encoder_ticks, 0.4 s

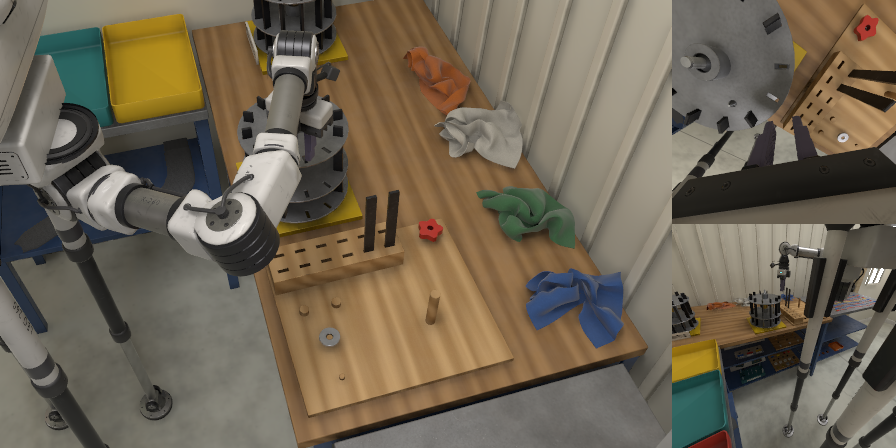R joints 42 104 -77 121 -71 93 23, 609 143 1070, 0 1 -100, 85 -52 0, 24. Torso joints 686. Base. Camera 615 -806 1987, 4 64 -77, 100 -7 0
2528,3228,1171,3426,1235,3109,2305,24,686,0,0,2048

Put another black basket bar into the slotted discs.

2581,3250,1119,3287,1220,3100,2477,24,686,0,0,2048
